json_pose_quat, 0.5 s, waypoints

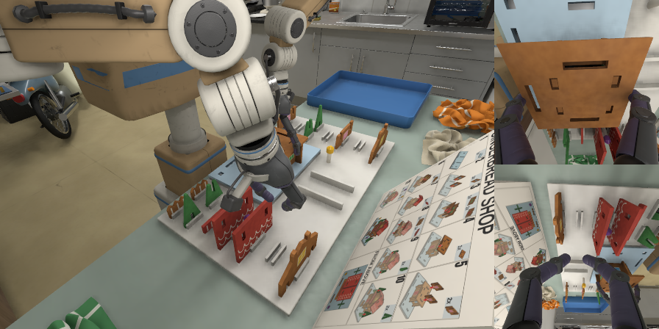R 474 -177 192, -1 34 -94, -100 0 1, 18, tips 0 -18 146, 0 17 146. L 287 79 104, 0 -17 -98, 100 0 0, 126, tips 0 84 140, 0 -84 140. Base. Camera 654 -454 528, -52 60 -61, 78 62 -7
{"right": {"position": [0.474, -0.177, 0.192], "rotation": [0.119, -0.696, 0.697, 0.124], "gripper": 0.018, "thumb": [0.000, -0.018, 0.146], "index": [0.000, 0.017, 0.146]}, "left": {"position": [0.287, 0.079, 0.104], "rotation": [0.062, 0.703, 0.706, -0.062], "gripper": 0.126, "thumb": [0.000, 0.084, 0.140], "index": [0.000, -0.084, 0.140]}, "base": [0.000, 0.000, 0.000]}

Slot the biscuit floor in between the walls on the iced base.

{"right": {"gripper": 0.019, "thumb": [0.000, -0.017, 0.146], "index": [0.000, 0.018, 0.146]}, "left": {"position": [0.287, 0.078, 0.101], "thumb": [0.000, 0.086, 0.138], "index": [0.000, -0.086, 0.138]}}
